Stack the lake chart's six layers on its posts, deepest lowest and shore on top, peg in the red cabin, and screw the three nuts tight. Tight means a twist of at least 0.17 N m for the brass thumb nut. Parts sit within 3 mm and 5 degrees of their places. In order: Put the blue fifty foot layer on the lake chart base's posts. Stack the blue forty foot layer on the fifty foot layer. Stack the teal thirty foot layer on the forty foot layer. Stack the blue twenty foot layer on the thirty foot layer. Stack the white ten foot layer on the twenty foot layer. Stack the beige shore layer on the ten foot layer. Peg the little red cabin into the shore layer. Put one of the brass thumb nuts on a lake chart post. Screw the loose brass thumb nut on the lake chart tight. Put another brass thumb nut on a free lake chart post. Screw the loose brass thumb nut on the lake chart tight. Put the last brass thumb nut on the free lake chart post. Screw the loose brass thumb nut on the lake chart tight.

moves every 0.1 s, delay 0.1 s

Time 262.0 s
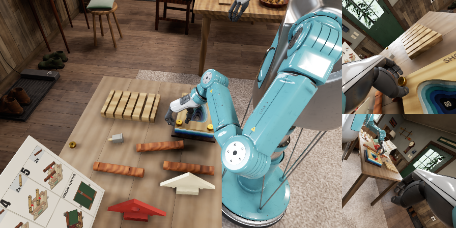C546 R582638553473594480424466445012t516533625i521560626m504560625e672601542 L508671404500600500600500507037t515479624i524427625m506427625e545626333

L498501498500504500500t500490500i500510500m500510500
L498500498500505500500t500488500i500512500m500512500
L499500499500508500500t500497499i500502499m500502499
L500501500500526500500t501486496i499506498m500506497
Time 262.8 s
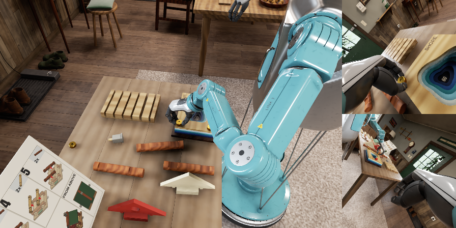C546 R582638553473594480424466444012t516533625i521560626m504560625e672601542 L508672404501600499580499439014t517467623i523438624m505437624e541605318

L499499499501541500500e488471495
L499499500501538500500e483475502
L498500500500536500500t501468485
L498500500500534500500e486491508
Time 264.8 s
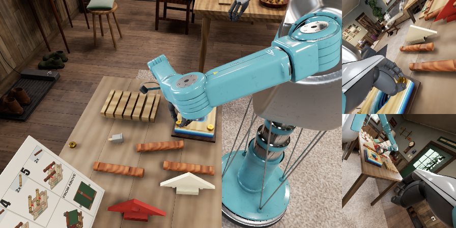C546 R582638553473594480424466444012t516533625i521560626m504560625e672601542 L507671404500600500424500565015t514468623i523439624m506437624e512601361

hold
L501499500500497501500t501482494i499508498m500509497
L502499499500491501500t500496499i500502499m500502499
L501499499500472500500t500501500i500499500m500499500
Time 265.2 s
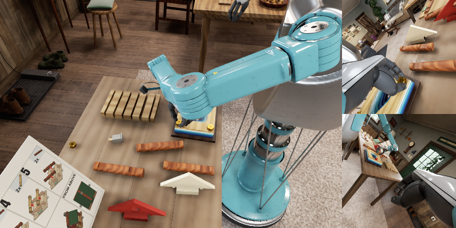C546 R582638553473594480424466445012t516533625i521560626m504560625e672601542 L507671404500600500422500563015t514468624i524438624m506437625e513601360

L501500500501453500500t500501500i500498500m500498500
L501500500501444500500t501501500i499497500m500498500
L500500500500443500500t501501500i499498500m500498500e513498462
L500500499500443500500t501507499i500493500m500493500
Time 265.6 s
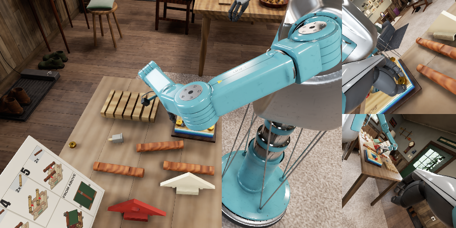C546 R582638553473594480424466445012t516533625i521560626m504560625e672601542 L508671404499600500400499499021t513471624i523436624m506435625e517602348

L500500499501442500500t502510500i500492501
L500499499501442500500t501508501
L500500500501443500500t501504501i500497501m500497501e524487459
L500500500501448501500
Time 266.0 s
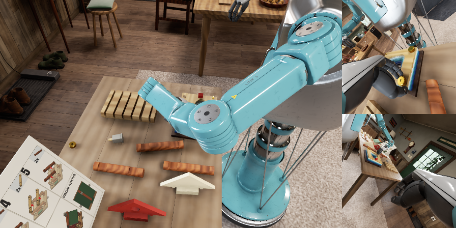C546 R582638553473594479424466445012t516533625i521560626m504560625e672601542 L508671404500600499436499423037t515480624i523428625m506428625e526598330

L501500500501453501500t500499500
L501500500501458501500
L501500500502462500500
L502500500502465500500i500499500e514500488
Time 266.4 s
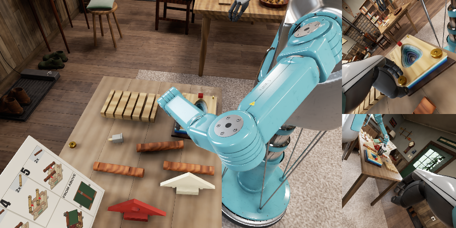C546 R582638553473594479424466445012t516533625i521560626m504560625e672601542 L508671403499600499499499400037t515479624i523428626m506427626e533594320

L502499501501465500500e516509490
L501500501500463500500e517519494
L499500501500461500500e517524497
L499500501500458501500
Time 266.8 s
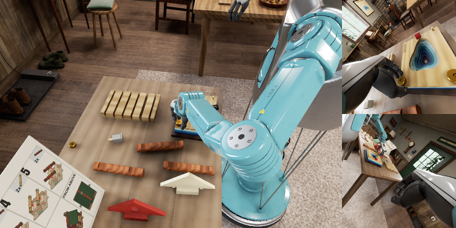C546 R582638553473594480424466445012t516533625i521560626m504560625e672601542 L508671404501600499550499414037t515479624i523427626m506427626e540601317

L499500500500451501500
L499500500500445501500
L499499500500442501500
L500499500500448501500
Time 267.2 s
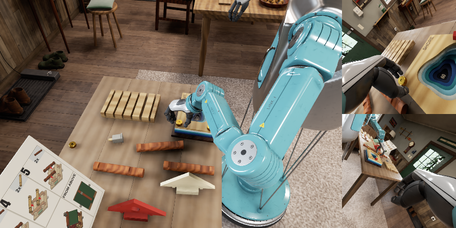C546 R582638553473594480424466445012t516533625i521560626m504560625e672601542 L508671404500600500596500471037t515479624i523427626m506427626e544619326

L501500501499470500500
hold
L500501500499499500500
hold
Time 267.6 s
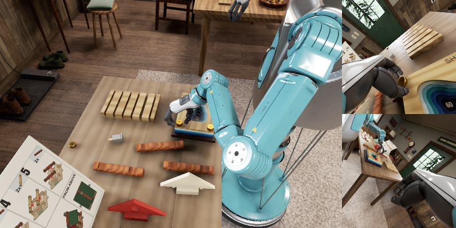C546 R582638553473594480424466444012t516533625i521560626m504560625e672601542 L508671404500600500600500508037t515479624i523427626m506427626e546626333

hold
L500500501499502500500t500496500i500505500m500504500
L500500501499504500500t500490500i500510500m500510500
L500501501500505500500t500488500i500513500m500513500
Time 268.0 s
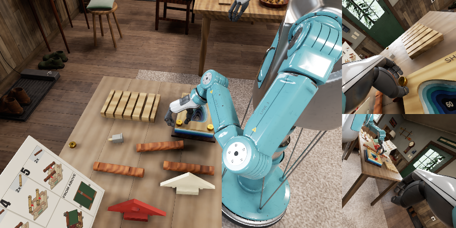C546 R582638553473594480424466445012t516533625i521560626m504560625e672601542 L508671404500600500600500506034t515478624i523429626m506429626e545626333

L500501501500508500500t500496499i500503499m500502499
L500500500500527500500t501485496i499507498m500506497e494474476
L500500500500547499500t503472489i498512495m500511494
L500500499500556499500t504464483i498517493m499517492
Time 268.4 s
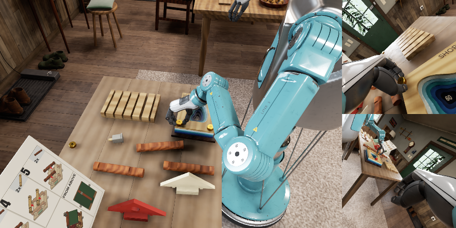C546 R582638553473594480424466445012t516533625i521560626m504560625e672601542 L508672404500600499597500477018t516470624i523437625m506437624e543616324

L499500499501556499500i498517493m499515493
L499499499501548499500t503465483i497519493m499517492
L499499500501540500500e488473496
L498499500500537500500t502467484
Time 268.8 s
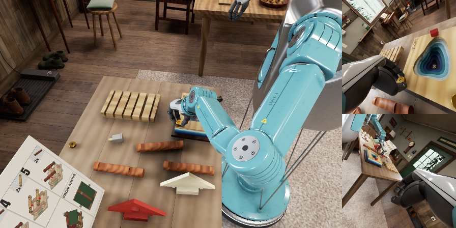C546 R582638553473594480424466444012t516533625i521560626m504560625e672601542 L508672404500600499548499412014t517467623i524439625m504438624e539600317

L498499500500536500500t501468485i497517494m502516493
L498500500500535500500t501470487i498516494m502515494
L498500501500536500500t500472488m501514494
L499500501500541499500t500473489i497515495m500514494
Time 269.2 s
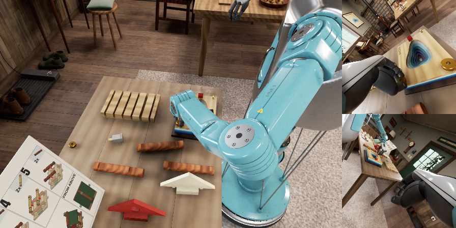C546 R582638553473594480424466445012t516533625i521560626m504560625e672601542 L508671404499600499504499400014t517467623i525438625m506437625e534598320

L499500501500547499500t499475490i497513495m500513494
L499500501500552499500t499477491i497512496m500512495
L500500501500556500500t498478492i497511496m500511496
L500500502500558500500
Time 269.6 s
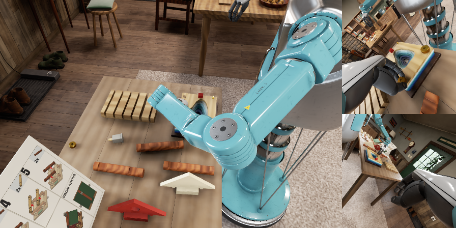C546 R582638553473594480424466444012t516533625i521560626m504560625e672601542 L508671404500600500438500422015t517468624i525439625m505437625e526604333

L500500502499558500500e475506546
L500500502499558500500e476499546
L500500502499558500500
L500500502499558500500
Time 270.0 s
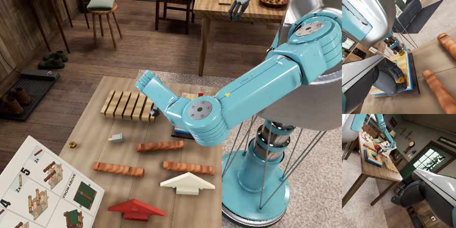C546 R582638553473594480424466444012t516533625i521560626m504560625e672601542 L508671404500600500400500495015t516468624i524439625m505438625e517605351

L501500502499558500500e486492534
L501500502499548500500t499477491m501511495e487484526
L501500501499525500500
hold
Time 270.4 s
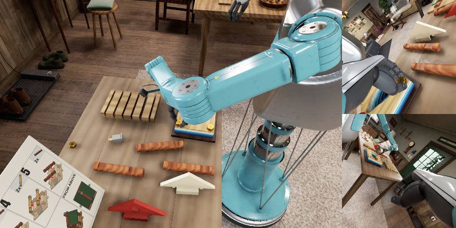C546 R582638553473594480424466444012t516533625i521560626m504560625e672601542 L507671404500600500423500563015t516468624i524438625m506438625e513601361

L501500500500501500500
hold
hold
L501500500499498500500t499486496i499507498m500506498
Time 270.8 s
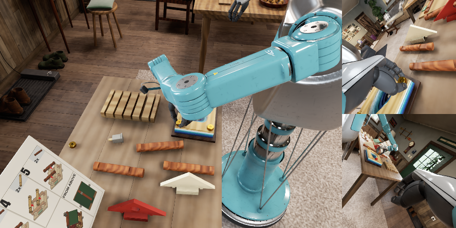C546 R582638553473594480424466445012t516533625i521560626m504560625e672601542 L508671404500600500424500565015t516468624i524439625m506438625e513601361

L501499500499491500500t500499500i500501500m500501500
L501499500500472500500t500501500i500499500m500499500
L501500500501453500500t500501500i499498500m500498500e506501477
L501500500500444500500t500501500i499498500m500498500
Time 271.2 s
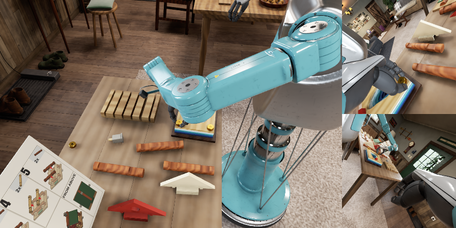C546 R582638553473594480424466445012t516533625i521560626m504560625e672601542 L508671404500600500402500521020t515472624i524436625m506436625e514601356

L500500500500443500500t500501500i500498500m500497500
L500500499500443500500t501507499i500492500m500492500
L500500499500442501500t500509499i500492500e519493455
L500500499501442501500t500507500m500494500
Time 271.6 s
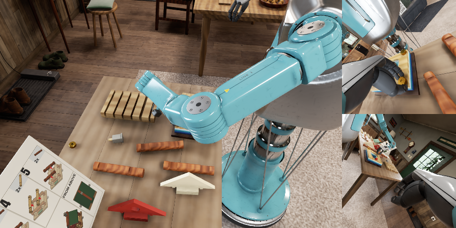C546 R582638553473594480424466445012t516533625i521560626m504560625e672601542 L508671404500600499414499448031t516476624i524430625m506430625e521601339

L500500499501443500500i500497500
L500499500501448500500
L500499500501453501500t500499500
L500500500501457501500t500499500
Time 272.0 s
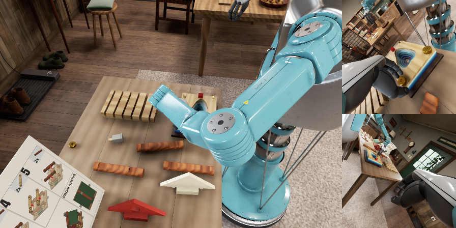C546 R582638553473594480424466445012t516533625i521560626m504560625e672601542 L508671404500600498476498403037t515480624i524428625m506427625e530596324

L501500500501461501500
L501500500501465500500
L502500501501466500500e515509491
L501500502500463500500e518520493
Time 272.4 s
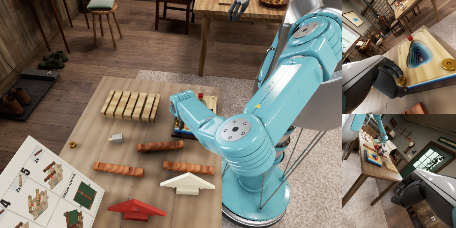C546 R582638553473594480424466445012t516533625i521560626m504560625e672601542 L508671404500600499530499405037t515479624i524428625m506427625e536596318

L500500500500461500500e518525497
L499500500500458501500
L499500500500451501500
L498499500500444502500
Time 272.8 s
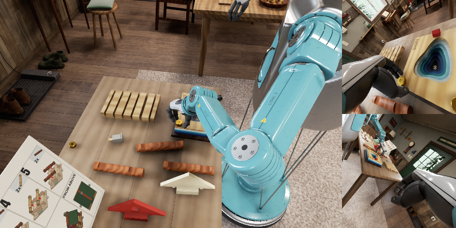C546 R582638553473594480424466445012t516533625i521560626m504560625e672601542 L508672404501600499581499441037t515479624i524428625m506427625e542608319

L499499500500442501500
L500500500500449501500
L501500500499470501500e501527528
hold
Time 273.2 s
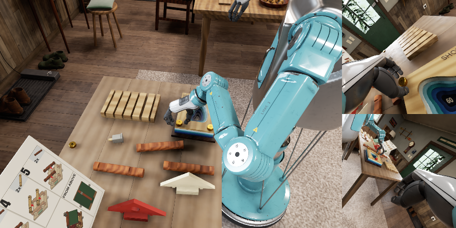C546 R582638553473594480424466445012t516533625i521560626m504560625e672601542 L508671404499600501600500506037t515479624i524428625m506427625e545625332

hold
hold
L500501501499502499500t500496500i500503500m500504500
L500501501500504499500t500491500i500509500m500509500
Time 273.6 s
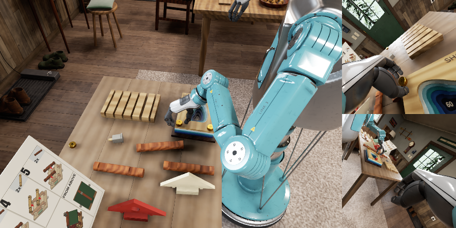C546 R582638553473594480424466444012t516533625i521560626m504560625e672601542 L508671404500600499600500506036t515479624i524428625m506428625e544626333

L500501501500505499500t500488500i500512500m500512500
L500501500500508499500t500497500i500503500m500502500
L499501500500526500500t501490497i499504498m500504498
L500501500500546500500t502479493i498508497m500509496
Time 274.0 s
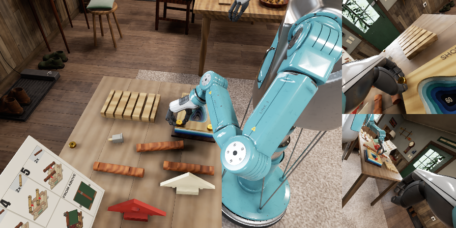C546 R582638553473594479424466445012t516533625i521560626m504560625e672601542 L508672405501600499597499477017t516469624i523437624m506436624e544621328

L501500499500556499500t503466486i498516495m499516493
L500499498501557499500t503466484i498516494m499517492
L499500498501550499500i498515494m499518492
L498500499501542500500e486470496
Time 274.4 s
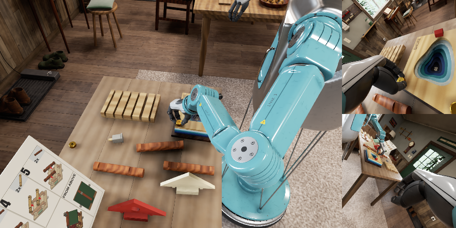C546 R582638553473594480424466445012t516533625i521560626m504560625e672601542 L509672404501600499559498419009t519463623i524441624m504438624e540603318

L498500499501538500500t499471486i497514495e481474504
L497500499500536499500t497474487i497513495m502516493
L497500499500534499500t495476489i498512496m503514494
L497500500500534500500t494479491i498511496m503512495
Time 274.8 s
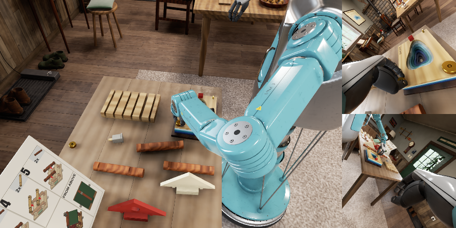C546 R583638553473594480424466445012t516533625i521560626m504560625e672601542 L508672404501600499509499400009t522464623i524440624m504439625e534596320

L497500500500539500500t493481492i498510497m502511495
L498500501500546499500t492482493i497508497m500511495
L498500501500552499500t491484494i498507498m500510496e477512532
L498500502501555500500t492485494i498506498
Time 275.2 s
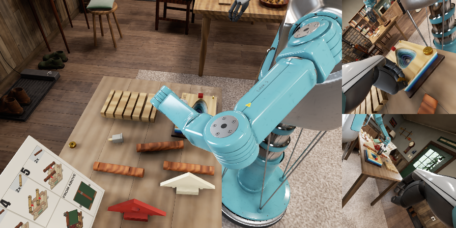C546 R583638553473594480424466444012t516533625i521560626m504560625e672601542 L508672403501600499446500416012t519466624i524440624m505437625e527600329

L498501502501557500500
L498501503500558500500
L499500504500558500500t494481493m500512495e476501548
L499500504500558500500t495479491i498507497m500513494e479496546
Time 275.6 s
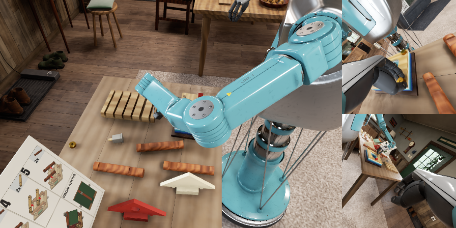C546 R582638552473594480424466444012t516533625i521560626m504560625e672601542 L508672403500600500400500495013t518467624i524441624m506437625e518603347

L500500504500559500500t495478491e484497542
L501500504499559500500i498508497m500514494e489498536
L502500504499547499500t495476490e493498526
L502500504500525499500m500515493
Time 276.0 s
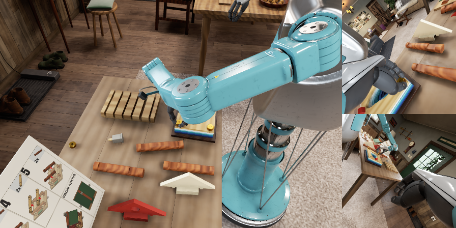C546 R582638553473594480424466444012t516533625i521560626m504560625e672601542 L507672404500600499420501560013t518466624i524441624m506437625e513601361

hold
hold
hold
L504500503500498500500t497485494i499505498m500510496
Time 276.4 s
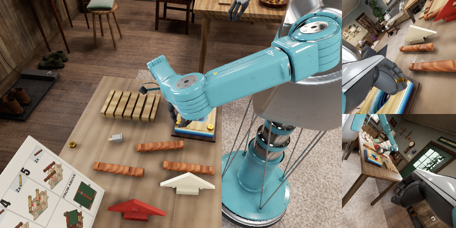C546 R582638553473594480424466444012t516533625i521560626m504560625e672601542 L507672404501600499424501565013t517466624i524441624m506436625e513601362

L505499503500491501500t499496499i500501500m500503499
L504499503500474501500t500501500i500499500m500499500
L503500502500456500500t500501500i500498500m500499500
L502500501501447500500t500501500i499498500m500498500
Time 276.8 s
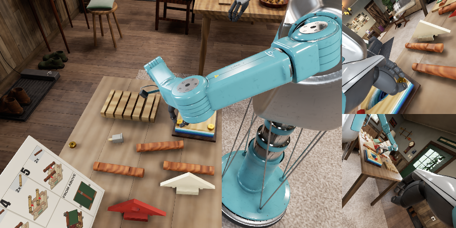C546 R582638553473594480424466445012t516533625i521560626m504560625e672601542 L508672404500600499403500523018t517470624i524439624m506435625e514602357

L501500500501446500500t500501500i499498500m500498500e512499464
L500500500500446500500t499507500i500493500m500494500
L500500500500446500500t499509500i500490501m500493500
L500500499501446500500i500491501
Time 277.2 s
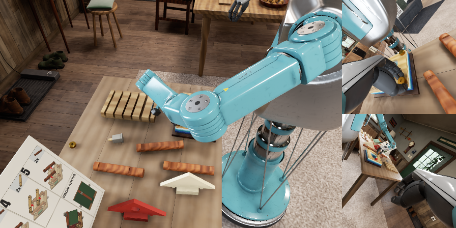C546 R582638553473594479424466445012t516533625i521560626m504560625e672601542 L508672404500600499411499454028t517475624i524433625m506430625e520602341

L500500499501446500500t499504500e523489458
L501500499501446500500t499502500
L501500500501450500500
L501500500501469500500
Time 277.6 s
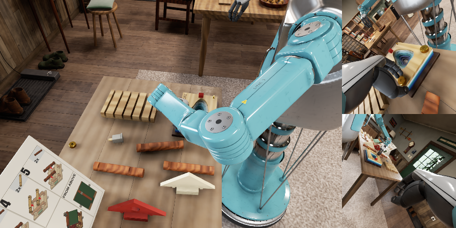C546 R582638553473594479424466445012t516533625i521560626m504560625e672601542 L508671404500600499470499405037t516479624i524427626m506427625e529597325

L501500500501489500500
hold
hold
L499500499500502500500t500498500i500503500m500503500
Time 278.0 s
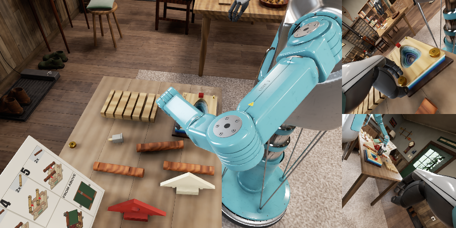C546 R582638553473594480424466445012t516533625i521560626m504560625e672601542 L508671404500600500480500402037t515479624i524427626m506427625e531596323

L498500499500504501500t500492500i500509500m500509500
L498500499500505501500t500488500i500513500m500512500
L499500499500508500500t500489500i500512500m500512500
L500500499500525500500t500496500i500502499m500501499
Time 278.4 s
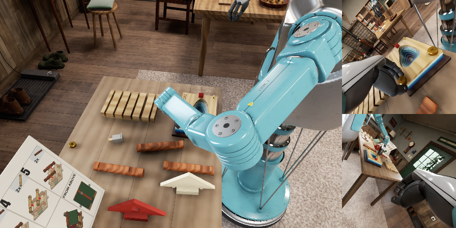C546 R582638553473594480424466445012t516533625i521560626m504560625e672601542 L508671404500600500472500404019t515470624i524435627m506436626e530597324

L499501498499543500500t500496498i499505497m500503497
L499501498499552500500t502482493i498512495m499510494e476510536
L500500499499554500500t503470486i497519493m499518492
L500500499499554500500t504470486i497520493m499519492
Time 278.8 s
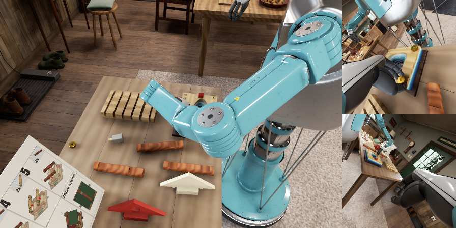C546 R582638553473594480424466444012t516533625i521560626m504560625e672601542 L508672404499600500411500455015t516467623i524437625m505436625e521601338

L500500499499554500500t503471487
L499499499499554500500t503474488i497517494m500517493e483500539
L499499499499553500500t503473488
L499500499499553500500t504472487
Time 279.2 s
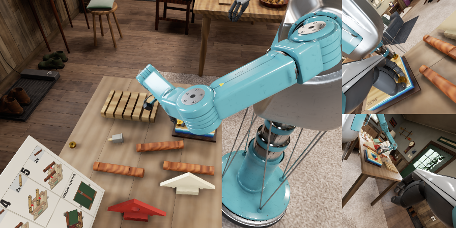C546 R582638553473594480424466444012t516533625i521560626m504560625e672601542 L508672404500600501403500523014t515467623i525438625m505437625e515602354

L500500499499550501500t504469485i495518493m500518491
L499499499499531501500t504468484i495518493e496496513
L499499498500511500500i496519493
hold
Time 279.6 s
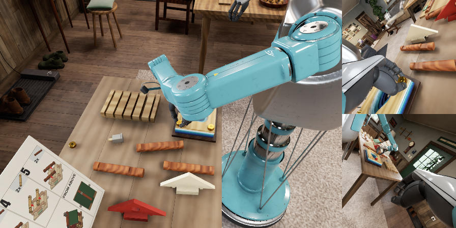C546 R582638553473594480424466444012t516533625i521560626m504560625e672601542 L508672404500600500425500566014t516467623i523437625m504438625e513602361

hold
L500499499500493501500t502473488i497517494m501515493
L501499498500486501500t501488496i498507498m501506498
L501499498500483500500t501500500i499499500m500499500
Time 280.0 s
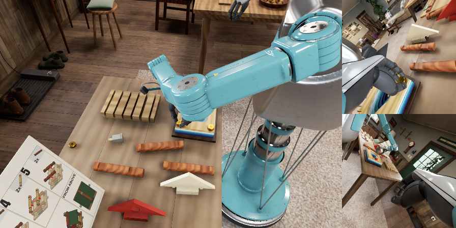C546 R582638553473594479424466445012t516533625i521560626m504560625e672601542 L508672404500600500419500558014t515467623i525439625m504438625e513602360

L500499499500481500500t501501500i499498500
L500500499500476500500t502501500i500497500m499498500
L501500499500471500500t501501500i500497500m500498500e504499483
L501500500501468500500t501504500i500495500m500496500
